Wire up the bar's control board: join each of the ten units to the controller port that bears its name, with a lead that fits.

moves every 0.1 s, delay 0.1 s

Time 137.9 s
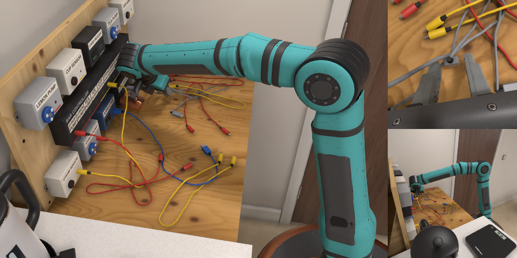C540 R472670509531580551585500448031

hold
R501499499
hold
hold
R504495496499499500500
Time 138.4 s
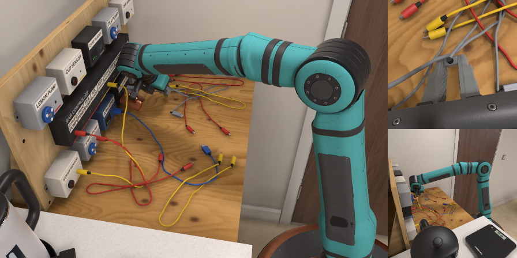C540 R472670510531581551585500448016

R507490492498499501500
R512483486496498502500
R515477482494498504500
R517472478491500506500
R517470476488503508500
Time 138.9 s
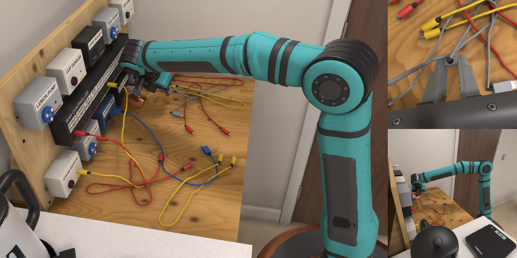C540 R474667507528583548586500449016

R513473479485507509500
R508478483485511510500
R503483487485513510500
R500486490485515511500
R498487491486515511500
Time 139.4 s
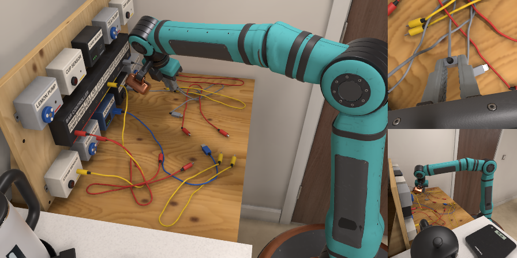C540 R479658499522593531581501442016

R498487492486515512500
R498486492487515512500
R498486492487515513500
R498486492488515513500
R498487492488514514500
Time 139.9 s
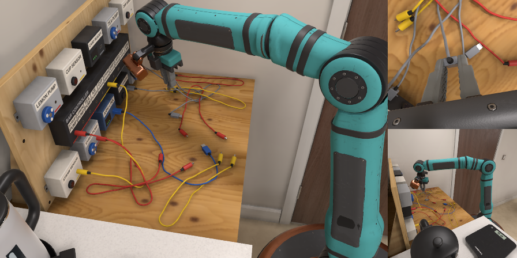C540 R477653496511599510568500427016

R498487493489514514500
R497486493490515515500
R497485494491515515500
R496485494491515515500
R496485494491515516500
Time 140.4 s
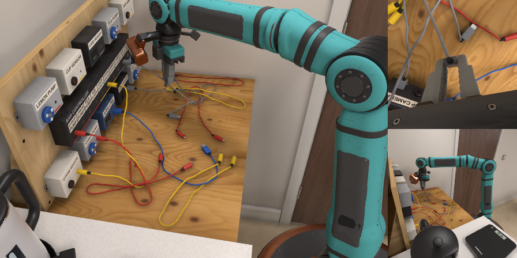C540 R476649494493600496552500415016

R495486495492515516500
R494487496493515517500
R491489498494515517500
R488492501494515517500
R484495503495515517500
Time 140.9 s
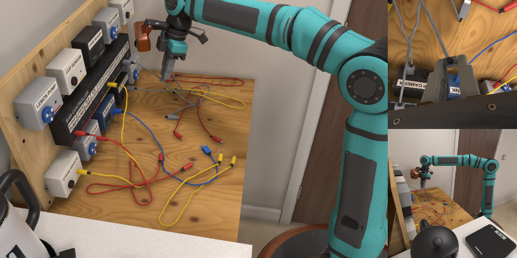C540 R474644492471595489535500406016

R482497505496515517500
R481497506497515517500
R481497507497516517500
R481497507498516517500
R480497507499516518500
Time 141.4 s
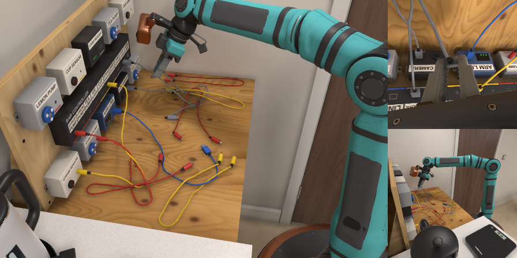C540 R467643494449585492515500401016

R480498507500515518500
R480497508500515518500
R480497508501515518500
R479497509501515517500
R477498509502514515500
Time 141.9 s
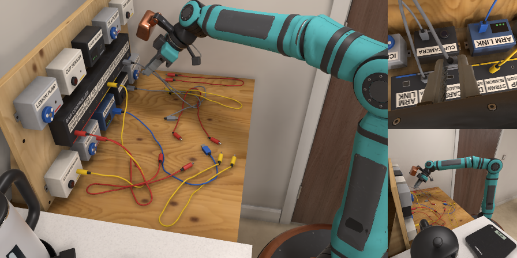C540 R458643497430571503495499400016

R474499508502511511500
R472500507502507507500
R475500505
R480500503
R488499501
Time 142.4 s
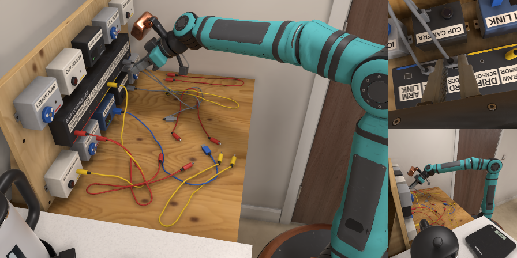C540 R448643501422561515482500402016

R494499500500500501500
hold
hold
hold
R501498499
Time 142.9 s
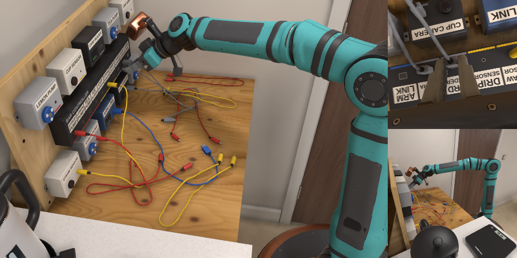C540 R445643501421560515481500402016

hold
hold
hold
hold
hold
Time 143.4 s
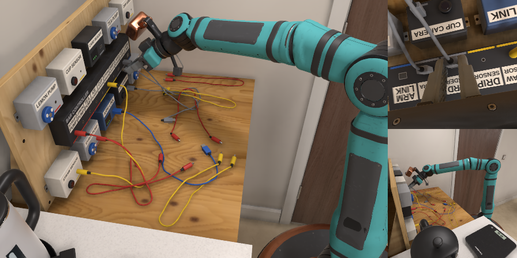C540 R445643501421560515481500402016

hold
hold
hold
hold
hold
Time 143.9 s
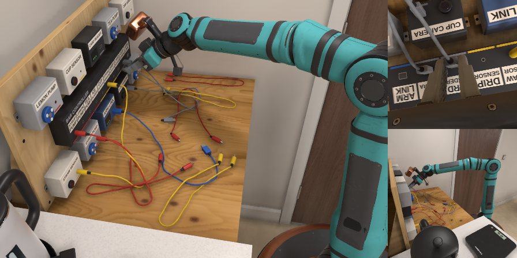C540 R445643501421560515481500402016

R500498500
R498498500
R497498500
R496499500
R496498500
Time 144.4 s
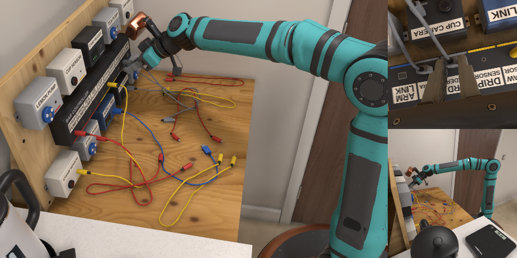C540 R444643501421560515481500402016

R496498500499500500500
R497498500
R498498500
R499498500
hold
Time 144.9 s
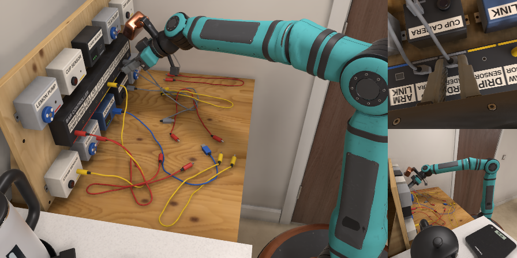C540 R443643502421560514481499402016

hold
hold
hold
hold
hold
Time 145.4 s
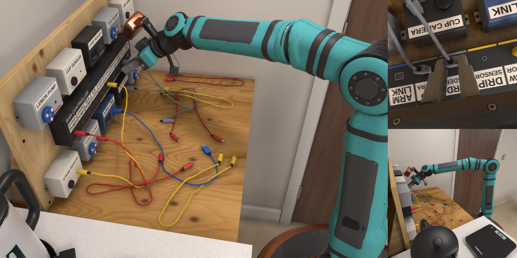C540 R442643502421560514481499402016

R500498499
hold
R499498499
R498498500
R498498500
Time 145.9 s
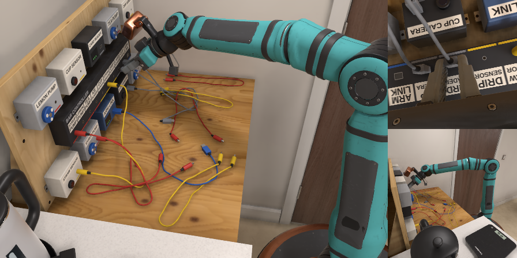C540 R442643502421560514481499402016

R497498500
R497498500
R497498500
R497498500
hold
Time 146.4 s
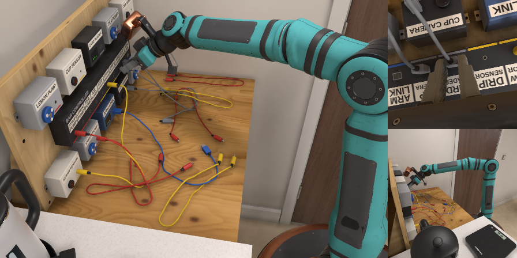C540 R441643502422561514481499402016

hold
R498498500
hold
hold
hold
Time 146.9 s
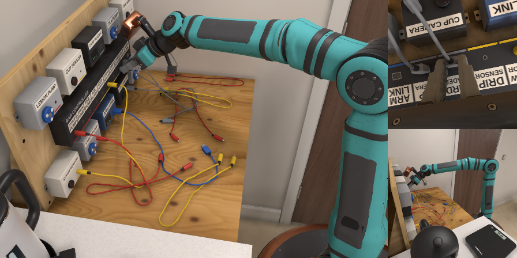C540 R441643502422561514481499402016

hold
hold
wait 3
R497498500
hold
R495498500
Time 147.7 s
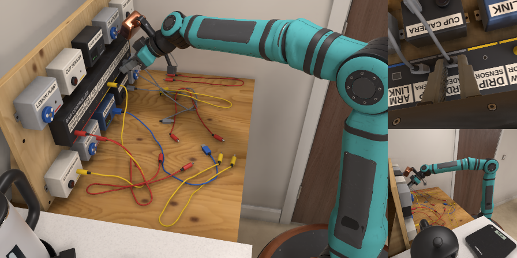C540 R441643502422561514481499402016

R494498500
R494498501
R495498501
R495498501
hold
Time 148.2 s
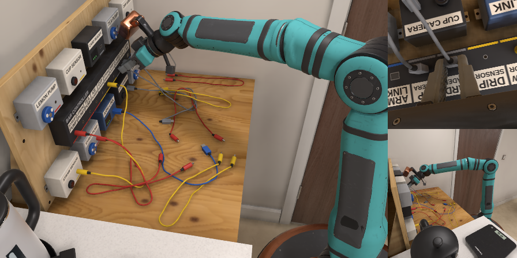C540 R440643502422561514481499402016

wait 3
R496498501
R498498500
R499498500
R500498500
R502498500
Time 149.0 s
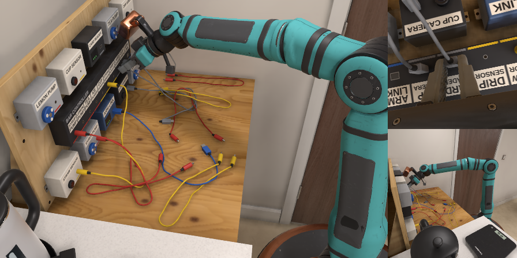C540 R440643502422561514481499402016

R502498499
R503498499
hold
hold
R502498499500500500514
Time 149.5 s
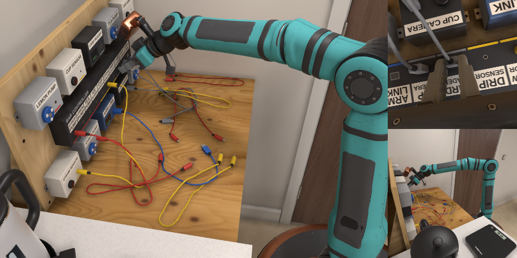C540 R440643502421560514481499402016

R502498499500500500510
hold
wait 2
R503497499
R505494499
R508491498
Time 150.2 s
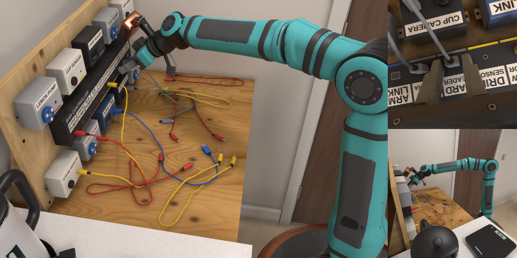C540 R440643502421560514481499402026

R510488498
R510487497
R510487497
R509488497
R507490498
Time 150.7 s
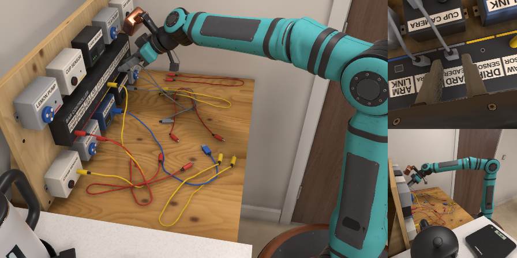C540 R443640502421560514481499402026

hold
R503496499
hold
hold
hold
R507497499500501499500
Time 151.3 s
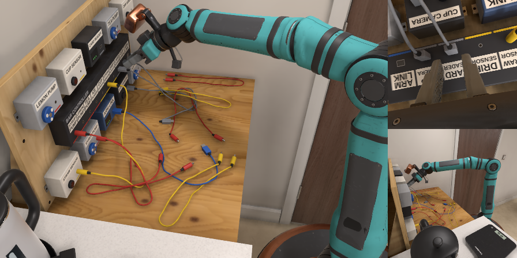C540 R444637501421560514481499402026

R515495499500502498500
R526493498500503497500
R536491498499505496500
R546492498499508493500
R553493499498512491500
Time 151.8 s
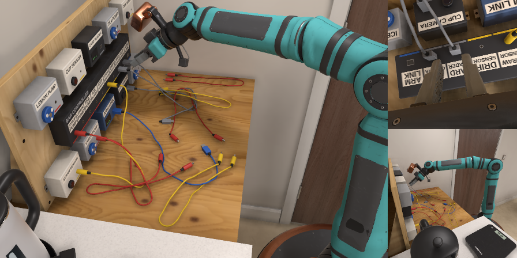C540 R452636501424563517478499403026

R552497500497515490500
R547501502497517489500
R541506503496518489500
R536509504496519489500
R533510503495520490500
